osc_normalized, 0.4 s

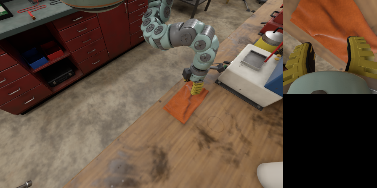R 428 -300 72, 5 -4 -100, 19 -98 5, 54. Camera 202 -629 522, -1 52 -85, 100 2 0

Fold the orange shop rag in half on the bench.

[0.083, 0.000, -0.070, 0.021, 0.046, 0.445, -0.08]
